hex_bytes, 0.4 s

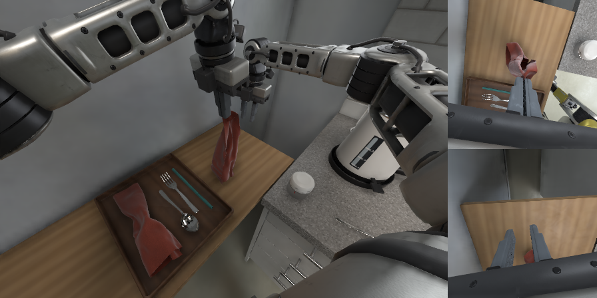R 87 342 511, -3 100 -5, 83 0 -56, 25. L 2 213 339, 11 99 11, 71 0 -70, 2. Base. Head -22 45. Camera 440, 0 71 71, 100 0 0

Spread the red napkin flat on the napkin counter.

800800800800800800C5E87C9549587FF821801FFF800800800800800
